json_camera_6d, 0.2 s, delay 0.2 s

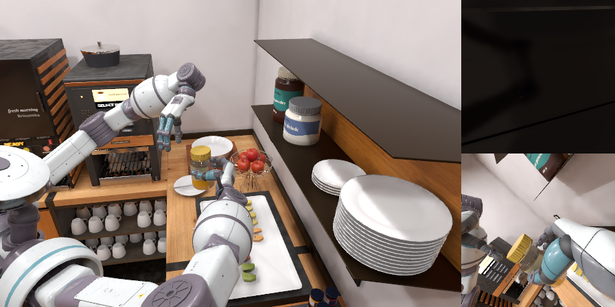R -93 50 1121, -75 -18 64, 65 -38 65, 74, tips 20 10 153, 29 105 155, 5 106 155. L -207 -40 1086, -6 97 25, 24 -23 94, 100, tips 22 2 153, 30 -119 155, 6 -119 155. Camera 1110, 1 -86 -51
{"right": {"position": [-0.093, 0.050, 1.121], "rotation": [-0.127, -0.906, -0.404, 0.654, -0.382, 0.653], "gripper": 0.074, "thumb": [0.020, 0.010, 0.153], "index": [0.029, 0.105, 0.155], "middle": [0.005, 0.106, 0.155]}, "left": {"position": [-0.207, -0.040, 1.086], "rotation": [-0.968, -0.120, 0.218, 0.241, -0.228, 0.943], "gripper": 0.100, "thumb": [0.022, 0.002, 0.153], "index": [0.030, -0.119, 0.155], "middle": [0.006, -0.119, 0.155]}}

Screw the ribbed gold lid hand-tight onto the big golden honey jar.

{"right": {"position": [-0.057, 0.032, 1.067], "rotation": [-0.087, -0.924, -0.373, 0.848, -0.265, 0.458], "gripper": 0.060, "thumb": [0.024, 0.045, 0.148], "index": [0.029, 0.083, 0.153], "middle": [0.005, 0.094, 0.153]}, "left": {"position": [-0.269, -0.042, 1.067], "rotation": [-0.965, -0.131, 0.225, 0.221, 0.047, 0.974], "gripper": 0.100, "thumb": [0.022, 0.002, 0.153], "index": [0.030, -0.118, 0.155], "middle": [0.006, -0.118, 0.155]}}
